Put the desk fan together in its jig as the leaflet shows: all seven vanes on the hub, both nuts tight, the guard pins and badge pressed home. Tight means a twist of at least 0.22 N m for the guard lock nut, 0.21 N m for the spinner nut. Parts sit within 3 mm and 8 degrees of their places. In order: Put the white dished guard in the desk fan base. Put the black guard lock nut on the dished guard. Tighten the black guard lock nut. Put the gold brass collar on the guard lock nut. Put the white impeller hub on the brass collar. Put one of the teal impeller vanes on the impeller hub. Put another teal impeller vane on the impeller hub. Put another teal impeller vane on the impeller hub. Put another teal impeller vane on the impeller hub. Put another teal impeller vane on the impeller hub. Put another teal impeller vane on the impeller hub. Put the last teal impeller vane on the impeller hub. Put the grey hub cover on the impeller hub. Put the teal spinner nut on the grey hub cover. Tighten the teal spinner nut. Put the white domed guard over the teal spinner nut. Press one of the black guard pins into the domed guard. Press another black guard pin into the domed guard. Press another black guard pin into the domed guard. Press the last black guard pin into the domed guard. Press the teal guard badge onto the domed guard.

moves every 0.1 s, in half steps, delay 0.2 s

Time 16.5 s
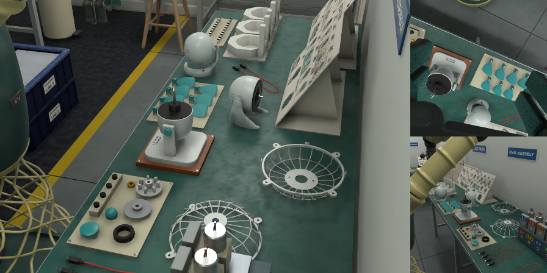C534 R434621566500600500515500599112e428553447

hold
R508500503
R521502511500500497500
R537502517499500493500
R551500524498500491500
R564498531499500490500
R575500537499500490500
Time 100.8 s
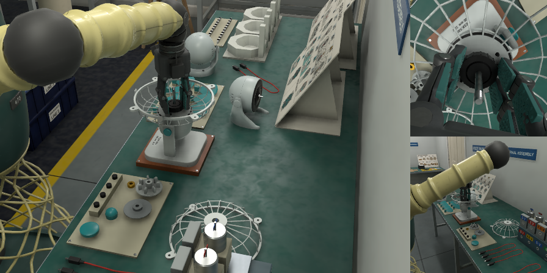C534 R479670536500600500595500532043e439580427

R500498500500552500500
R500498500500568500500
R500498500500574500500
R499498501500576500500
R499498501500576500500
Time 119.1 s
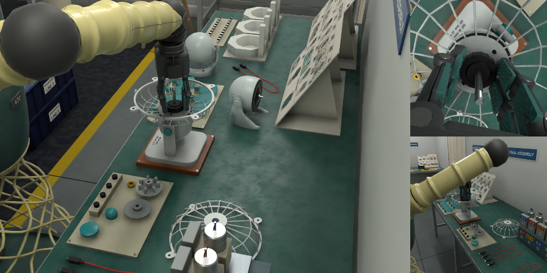C534 R479670537501600501600499505043e437576429

R500500500500572500500
R500500500500572500500
R500500500500572500500
R500500500500572500500
R500500500500558500500
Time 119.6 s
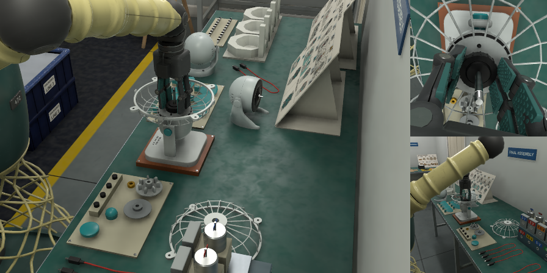C534 R479670536501600500584499446043e435569433

R500500500500530500500
hold
hold
R500500500500500500523
hold
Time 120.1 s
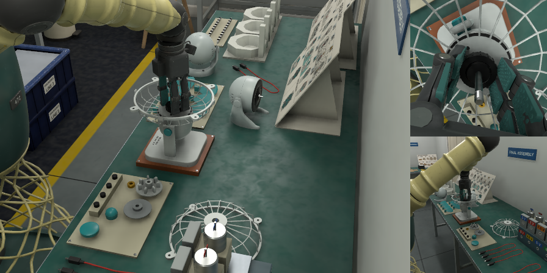C534 R479670536501600500555499417043e432563437

hold
hold
hold
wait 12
R499500501500488500500
R499500501500464500500
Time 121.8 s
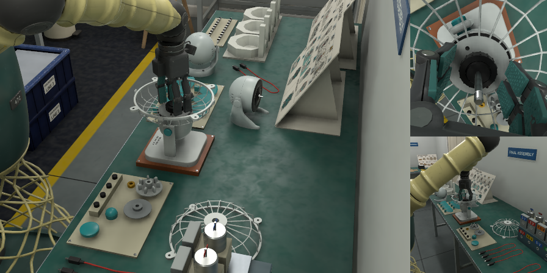C534 R479670536501600500555499417067e432563437

R500500500500446500500
R500500500500440500500
R500500500500440500500
R500500500500442500500
R500500500500442500500
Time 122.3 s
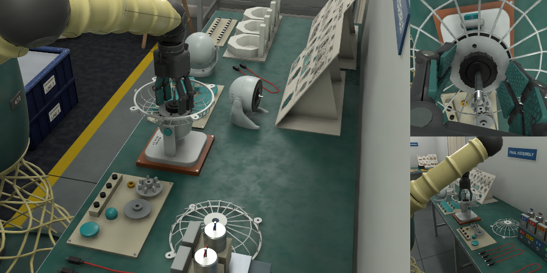C534 R479670537501600501584499446067e435570432

R500500500500440500500
R500500500500440500500
R500500500500440500500
R499500501500440500500
R499500501500440500500
